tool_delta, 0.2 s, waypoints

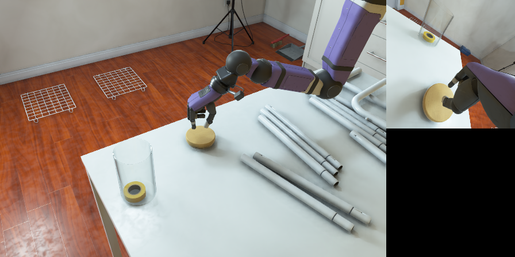R 25 672 837, -1 100 -1, -98 -1 -18, 9, tips 15 28 122, 16 67 123, 6 36 87, -9 31 78, -18 32 70. Camera 1529, 0 63 77, 100 0 0

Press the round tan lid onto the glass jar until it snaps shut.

R497498502500499500499t500500500i500500500m500500500r500500500l500501500
